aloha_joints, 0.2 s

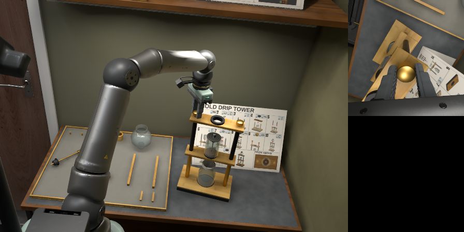R joints 12 33 -34 77 18 75 -163, 522 -317 1159, 0 0 -100, 89 45 0, 27. Torso joints 587. Base. Camera -553 -210 1910, 81 -2 -59, 4 -100 8
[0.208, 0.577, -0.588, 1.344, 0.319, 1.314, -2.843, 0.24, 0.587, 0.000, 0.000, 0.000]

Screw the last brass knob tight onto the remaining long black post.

[0.203, 0.578, -0.596, 1.344, 0.324, 1.315, -2.803, 0.00, 0.587, 0.000, 0.000, 0.000]
